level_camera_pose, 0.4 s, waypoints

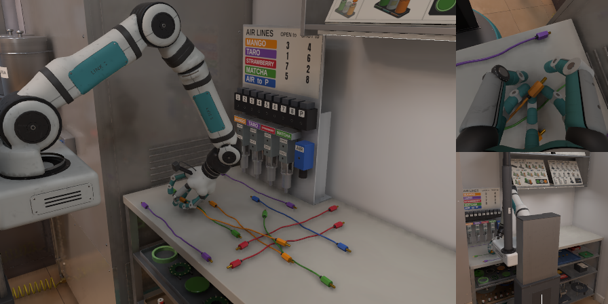R -148 562 1182, -61 76 24, 57 20 80, 28, tips 0 -24 145, 43 -14 146, 15 20 145, -9 14 147, -11 -3 146. Base. Camera 594, 0 32 95, 100 0 0
R463640546439576524557520580028t500500500i500500500m500500500r500500500l500500500 B500500500

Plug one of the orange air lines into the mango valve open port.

R463641546439576524557520580025t500505501i496501501m497496501l501501500
